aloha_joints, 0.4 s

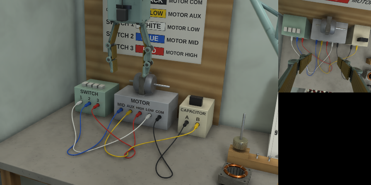R joints 44 40 72 -2 66 47, 678 -651 249, 0 -5 -100, -100 0 0, 105. Torso joints 9. Camera 235 325 545, 36 -87 -34, -92 -39 3
[0.775, 0.704, 1.256, -0.038, 1.148, 0.812, 0.60, 0.009]

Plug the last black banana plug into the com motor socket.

done
